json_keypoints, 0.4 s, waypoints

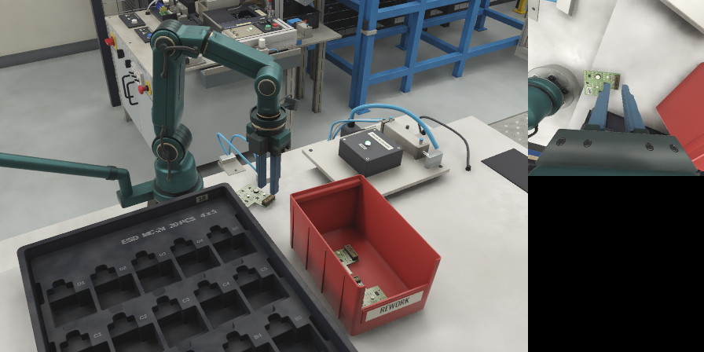R 158 142 50, 0 0 -100, 93 37 0, 21. Camera 893 -258 712, -70 37 -61, 47 88 0
{"arm": {"points": [158.2, 142.4, 170.0, 139.1, 134.6, 50.0, 177.5, 149.9, 50.0]}}

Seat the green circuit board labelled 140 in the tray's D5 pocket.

{"arm": {"points": [160.5, 142.4, 142.3, 141.4, 134.5, 22.4, 179.7, 149.9, 22.3]}}
